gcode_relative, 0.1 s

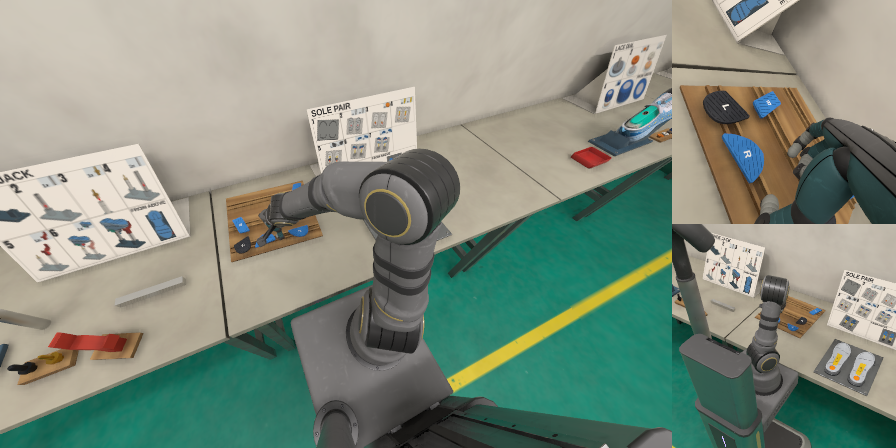R 436 160 66, -1 -1 -100, 94 34 -1, 30, tips 13 10 91, 13 69 92, 6 36 62. Base. Head -23 54. Camera 6 131 642, 54 -23 -81, -39 -92 0

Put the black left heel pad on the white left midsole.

G91 G1 X3.0 Y19.9 Z-1.3 A0.0 B0.0 C0.0 S29.3
